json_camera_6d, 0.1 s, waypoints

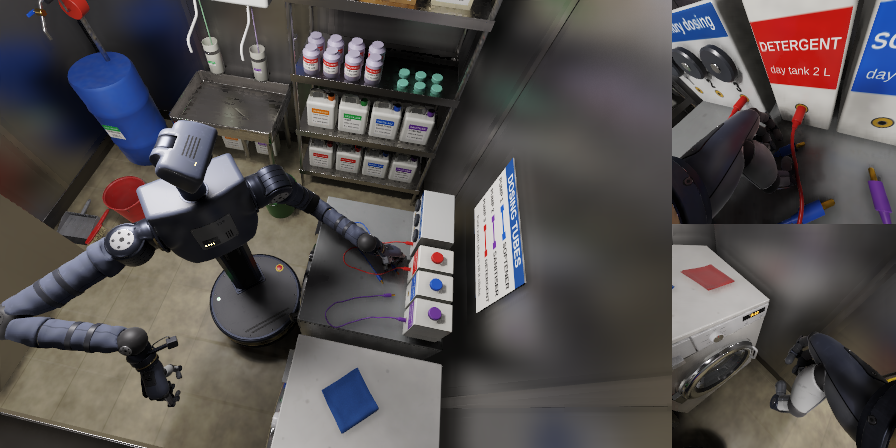R -470 487 992, 21 45 87, 16 86 -48, 17, tips 17 24 106, 17 69 107, 6 44 74, -10 40 66, -22 39 59. L 248 186 1392, 16 77 62, -87 41 -27, 16, tips 17 -25 106, 17 -69 107, 6 -44 74, -10 -40 66, -21 -39 60. Base. Camera 1303, 4 -49 -87
{"right": {"position": [-0.470, 0.487, 0.992], "rotation": [0.963, -0.243, -0.112, 0.161, 0.860, -0.484], "gripper": 0.017, "thumb": [0.017, 0.024, 0.106], "index": [0.017, 0.069, 0.107], "middle": [0.006, 0.044, 0.074], "ring": [-0.010, 0.040, 0.066], "little": [-0.022, 0.039, 0.059]}, "left": {"position": [0.248, 0.186, 1.392], "rotation": [0.462, 0.497, -0.735, -0.872, 0.408, -0.272], "gripper": 0.016, "thumb": [0.017, -0.025, 0.106], "index": [0.017, -0.069, 0.107], "middle": [0.006, -0.044, 0.074], "ring": [-0.010, -0.040, 0.066], "little": [-0.021, -0.039, 0.060]}, "base": [0.000, 0.000, 0.000]}

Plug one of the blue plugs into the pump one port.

{"right": {"position": [-0.471, 0.486, 0.992], "rotation": [0.965, -0.235, -0.117, 0.151, 0.863, -0.483], "gripper": 0.018, "thumb": [0.017, 0.024, 0.106], "index": [0.017, 0.069, 0.107], "middle": [0.006, 0.043, 0.073], "ring": [-0.010, 0.041, 0.064], "little": [-0.021, 0.039, 0.059]}, "left": {"position": [0.248, 0.190, 1.395], "rotation": [0.455, 0.506, -0.732, -0.875, 0.404, -0.265], "gripper": 0.016, "thumb": [0.017, -0.025, 0.106], "index": [0.016, -0.068, 0.107], "middle": [0.006, -0.043, 0.074], "ring": [-0.010, -0.040, 0.066], "little": [-0.021, -0.039, 0.060]}, "base": [0.000, 0.000, 0.000]}
